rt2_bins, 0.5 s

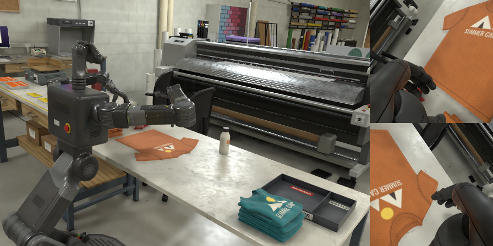R 486 -193 209, -1 0 -100, 90 44 -1, 96, tips 15 -12 123, 21 105 124, 4 106 126, -13 107 121, -28 104 102. L 432 234 203, 0 1 -100, -88 48 0, 42, tips 15 -18 124, 21 -75 125, 4 -76 125, -13 -75 122, -28 -78 109. Base. Camera -807 -1364 778, 72 62 -31, 66 -75 6

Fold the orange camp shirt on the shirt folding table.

0 128 127 128 128 128 128 0 128 128 128 128 128 128 128 128 128 128 128 128 128 128 128 128 127 128 128 128 128 143 128 128 128 128 128 128 128 128 128 128 128 128 128 128 128 129 137 128
